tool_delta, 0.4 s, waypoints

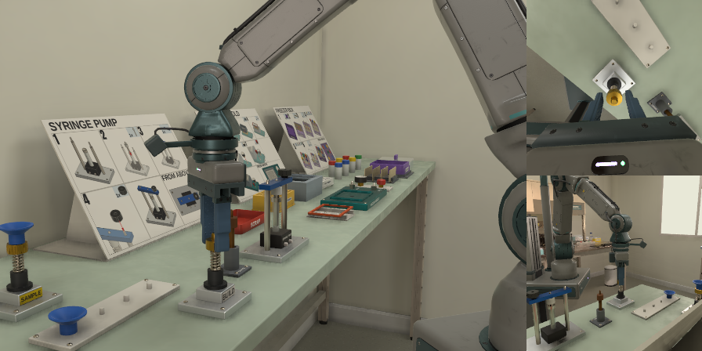R -70 215 793, 0 100 0, -45 0 89, 40. Camera 318, 0 15 99, 100 -1 0

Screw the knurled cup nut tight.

R500500501500500401500
